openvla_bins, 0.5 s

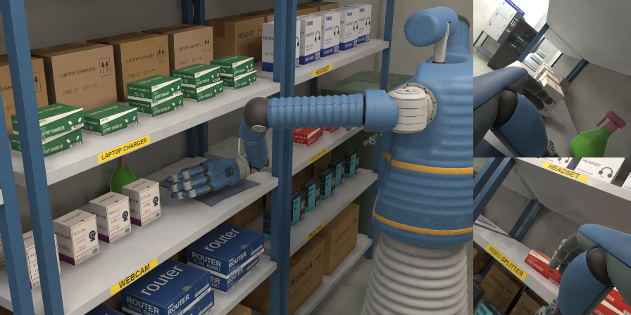R 587 -111 2760, -66 67 34, -74 -66 -13, 90, tips 27 17 198, 37 132 200, 7 133 200, -22 134 194. L -213 72 2146, -95 19 25, 21 -20 96, 140, tips 27 8 198, 37 -158 200, 7 -158 200, -22 -159 194. Camera 1893, -1 -94 -34

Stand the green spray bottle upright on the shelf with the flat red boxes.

128 128 128 128 128 128 149 128 128 128 128 128 128 128 128 128 128 128 128 105 130 133 128 129 127 215 128 124 128 128 132 128 128 133 128 128 133 128
